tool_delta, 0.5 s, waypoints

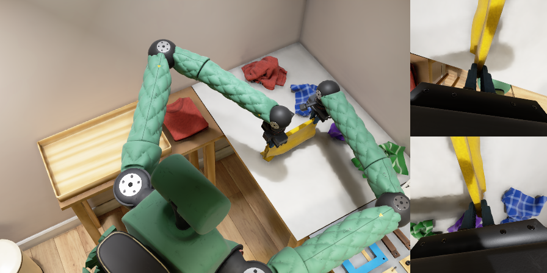R 409 1482 1117, -7 99 12, -50 -13 86, 13. L 215 1485 1000, -7 99 11, 51 13 -85, 9. Base. Camera 1620, -3 82 57, 100 4 0

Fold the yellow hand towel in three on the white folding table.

R501458521481499500494 L499543522520500500496 B500500500
